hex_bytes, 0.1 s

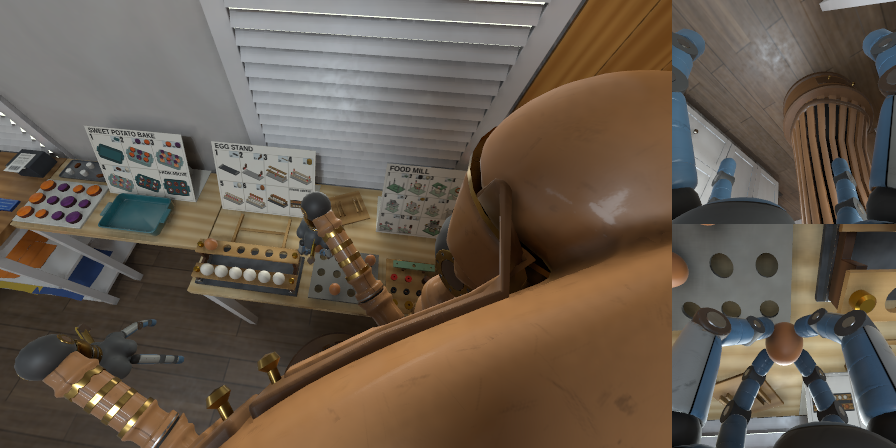R -67 873 416, -5 100 5, -61 -7 79, 37, tips 0 -28 178, 29 0 178, 0 28 178, -28 0 178. L -570 860 32, 0 100 0, -7 0 100, 195, tips 0 110 179, 110 0 179, 0 -110 179, -110 0 179. Base. Camera 991, 0 86 50, 100 0 0

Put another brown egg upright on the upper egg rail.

8BF89F7857F6809801E22800800800800800800800800800800800800800800800800800800000800800800800800800800800800800800800800800800
